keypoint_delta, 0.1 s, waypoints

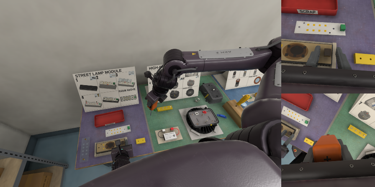R 62 529 343, -16 97 15, 70 1 71, 42. L -110 759 191, -14 71 69, 98 0 19, 36. Base. Head -22 53. Camera 817, 0 80 60, 100 0 0

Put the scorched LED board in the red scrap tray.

R500499500509501507494500493 L499505502501499500501499501 B500500500 E501499
